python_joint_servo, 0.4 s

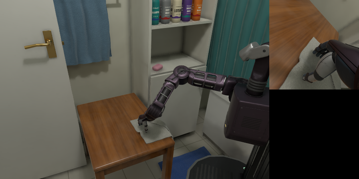R joints 98 6 -121 86 -112 81 -51, 546 -8 535, 0 1 -100, 75 -67 -1, 60, tips 13 3 104, 18 75 105, 3 76 105, -10 76 102, -23 77 91. Torso joints 299. Camera 239 829 1299, 34 -80 -49, -92 -38 -2
arm.servo_j([1.707, 0.102, -2.118, 1.504, -1.949, 1.406, -0.898])
arm.gripper.move(0.060)
arm.move_thumb(0.013, 0.003, 0.104)
arm.move_index(0.018, 0.075, 0.105)
arm.move_middle(0.003, 0.076, 0.105)
arm.move_ring(-0.010, 0.076, 0.102)
arm.move_little(-0.023, 0.077, 0.091)
torso.move(0.299)

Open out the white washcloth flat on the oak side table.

arm.servo_j([1.705, 0.061, -2.139, 1.444, -1.905, 1.413, -0.876])
arm.move_middle(0.003, 0.076, 0.106)
arm.move_ring(-0.011, 0.076, 0.102)
